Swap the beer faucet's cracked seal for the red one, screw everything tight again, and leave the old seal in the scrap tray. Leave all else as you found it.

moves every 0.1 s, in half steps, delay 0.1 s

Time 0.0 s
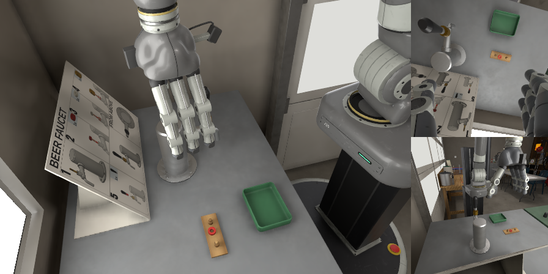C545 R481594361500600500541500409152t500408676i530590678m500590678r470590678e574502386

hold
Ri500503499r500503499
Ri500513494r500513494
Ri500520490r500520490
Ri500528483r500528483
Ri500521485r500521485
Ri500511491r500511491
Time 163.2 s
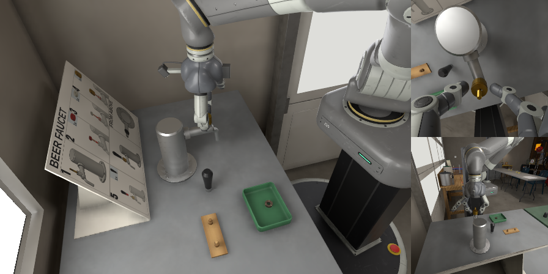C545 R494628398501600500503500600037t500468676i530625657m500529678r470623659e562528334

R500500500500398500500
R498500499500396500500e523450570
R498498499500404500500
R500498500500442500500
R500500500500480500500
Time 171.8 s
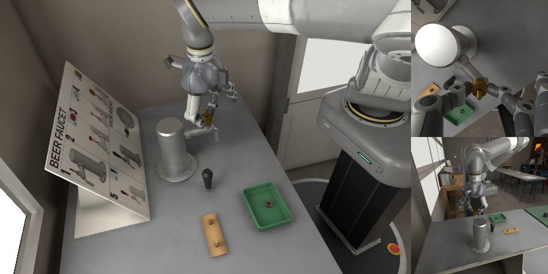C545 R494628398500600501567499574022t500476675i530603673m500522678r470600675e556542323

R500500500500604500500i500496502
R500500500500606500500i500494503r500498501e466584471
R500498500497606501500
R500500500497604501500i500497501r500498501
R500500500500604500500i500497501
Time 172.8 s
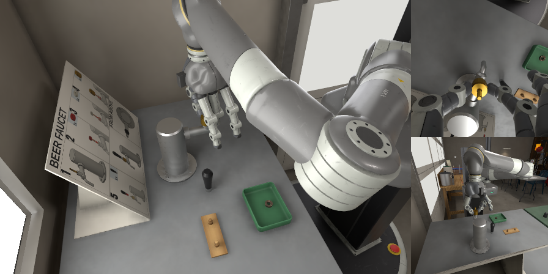C545 R494628398500600501546500411022t500476675i530594676m500522678r470595676e542582314

hold
hold
R498498499499498502500
hold
hold
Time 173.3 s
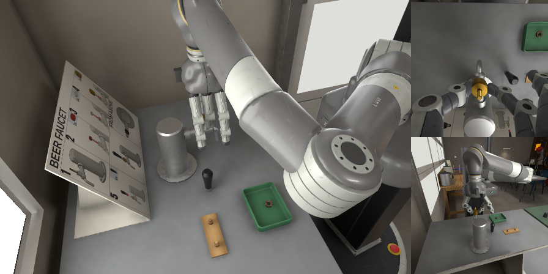C545 R494628398500600500520500402022t500476675i530594676m500522678r470595676e540587315

Rt500519493m500472488
R498498499500496500500t500507498m500490497
R498498499500494500500t500499500m500501500
R498500499500490500500t500498500m500502500
R500500500500470500500t500497500m500502500
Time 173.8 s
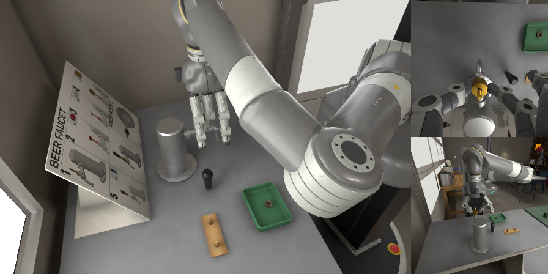C545 R494628398500600499523499403027t500474676i530594676m500524678r470595676e540586315

R500500500500448500500t500496500m500503500
R503500499500424500500t500495500i500514493m500505500r500514492
R502500501502404501500i500517491r500517491
R500498500502396501500t500498500i500521488r500519489
R500498500500394500500i500515490m500501500r500514490
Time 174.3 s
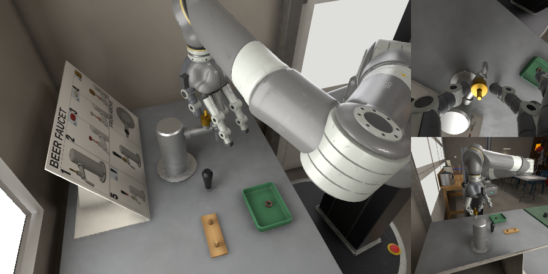C545 R494628398500600500584500445037t500469676i530611668m500529678r470612667e546571315

R502500501500396500500i500512491r500507494e527428509
R500500500502396501500i500508493r500505496
R500500500502396501500r500505496
R500498500500396500500i500503497
R500498500500396500500r500505496
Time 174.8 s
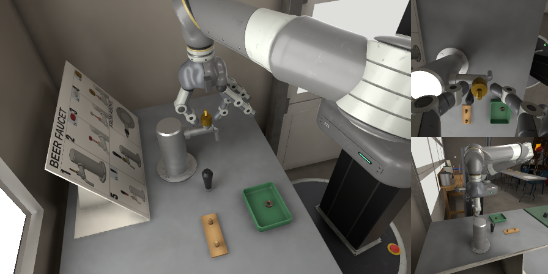C545 R494629398500600500595500532037t500469676i530623658m500529678r470619662e552553318

R500498500502396501500r500505496
R500500500502396501500
R500500500500396500500
R500498500500398500500
R500498500500398500500e531436558
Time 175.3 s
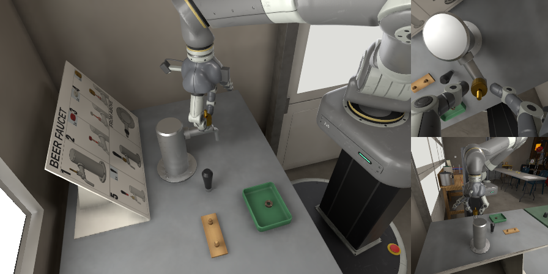C545 R494628398501600500523500597037t500469676i530624657m500529678r470624657e560531331

R500498500502396501500
R499498502500396500500
R500500500500396500500
R498500499499404502500e519458565
R498498499500442500500
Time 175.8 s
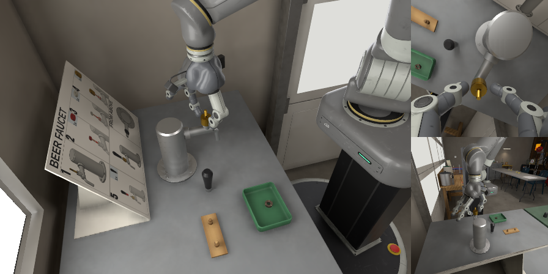C545 R494628398500600500425500566037t500469676i530624657m500529678r470625657e568512353

R500498500
R501500498500498500500
hold
hold
R500500500500502500500t500505500m500495500
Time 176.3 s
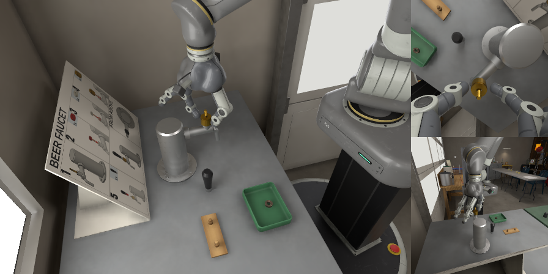C545 R494628398500600500419500559037t500469676i530624657m500529678r470625657e569512355

Rm500490500
R500500500500502500500t500505500m500495500
Rt500505500m500494500
R500500500500502500500t500506498i500500501m500490497r500499501
R500500500500508500500t500518493i500497503m500472488r500495504
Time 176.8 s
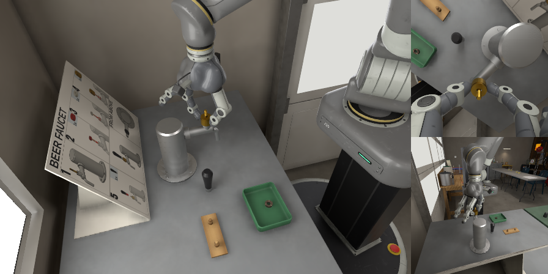C545 R494628398500600500420500560026t500473676i530625656m500523679r470625657e569512354

R500500500500524500500t500529487i500493506m500458477r500493506
R500500500500542500500i500490508m500458477r500493506
R501500503500568500500i500492506m500459478r500492506
R501500503500590500500i500495503r500492506
R502500501500598500500i500498501m500460479r500492506
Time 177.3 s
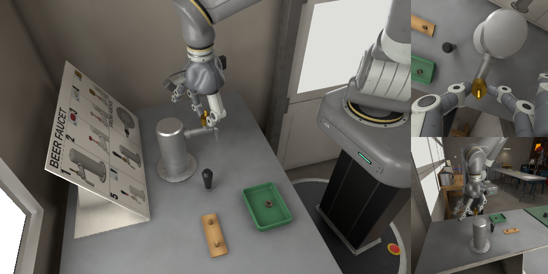C545 R494628398500600500452500588022t500475675i530609669m500521678r470615665e567516348

R502500501500598500500t500527489r500492505e475562429
R502500501500598500500t500526489i500503498r500492505
R502500501500598500500
R502500501498598499500m500461479r500494503
R502500501498598499500
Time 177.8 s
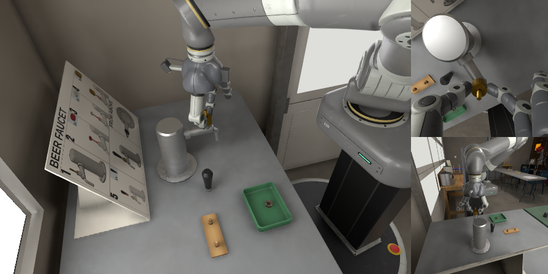C545 R494628398500600500551500586022t500475675i530604673m500521678r470603672e559536327

R500500500500598500500m500461480r500495502
R501500498500598500500r500495502
R501500498500598500500
R500500500500598500500r500496502e470578473
R500500500500598500500
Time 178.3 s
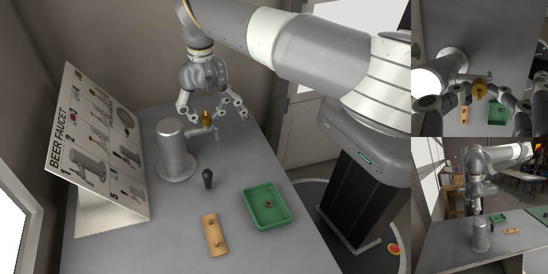C545 R494628398500600501598500518022t500475675i530604673m500521678r470597675e553553318

R500500500498598499500
R498500499499598502500
R498500499499596502500
R498500499500582500500
R498500499498568499500
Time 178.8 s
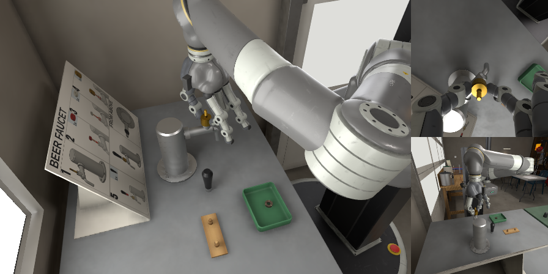C545 R494629398500600500569500428023t500475675i530604673m500521678r470594677e544576314

R498498499500560500500
R497500498500552500500
R495500497499542502500
R497500501499534502500
R498500499500526500500t500524490m500462481
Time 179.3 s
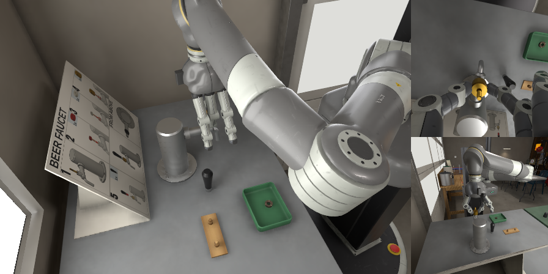C545 R494628398500600500533500405022t500476675i530604673m500521678r470594677e541584315

R498500499500520500500
R499500502500512500500
hold
hold
Rt500513495i500502499m500480492
R500500500t500499500i500501500m500499500
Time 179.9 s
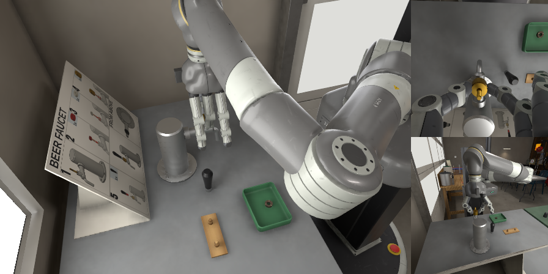C545 R494629398500600500521500402022t500476675i530604673m500521678r470594677e540587315

Rt500498500m500501500
R500498500t500498500m500502500
R500486500t500497500m500503500
R500472500t500493500i500506496m500508500r500509496
R500458500500498500500t500493500i500508495r500517491
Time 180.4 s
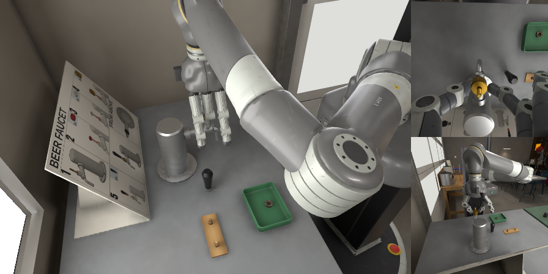C545 R494625398500600500521500402033t500471676i530605672m500527678r470596676e540584315

R500448500500494500500t500496500i500514490r500523486
R500448500500478500500i500509493r500519487
R501456498500456500500i500507495
R500470496500432500500i500508494r500507494
R500484496501412498500i500508493r500504496
